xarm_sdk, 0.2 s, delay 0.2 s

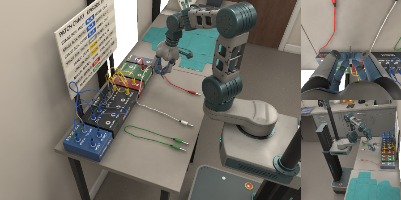R 510 -132 992, 21 1 -98, 68 71 15, 8, tips 0 -10 157, 9 0 157, 0 18 156, -19 0 156. Base. Camera 215 845 1758, 24 -69 -68, -94 -35 2
arm.set_servo_cartesian([509.8, -131.5, 992.3, 171.2, 8.3, 134.9])
arm.set_gripper_position(45)
arm.move_thumb(0.0, -9.6, 156.9)
arm.move_index(9.4, 0.0, 157.4)
arm.move_middle(0.0, 17.8, 156.0)
arm.move_ring(-19.3, 0.0, 156.0)
base.move(0.0, 0.0, 0.0)

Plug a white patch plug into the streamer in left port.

arm.set_servo_cartesian([548.4, -146.9, 996.1, 161.1, 17.7, 132.3])
arm.set_gripper_position(0)
arm.move_thumb(0.0, -2.4, 153.0)
arm.move_index(-2.4, 0.0, 150.5)
arm.move_middle(0.0, 8.8, 151.9)
arm.move_ring(-10.3, 0.0, 151.5)
base.move(0.2, 0.0, 0.0)
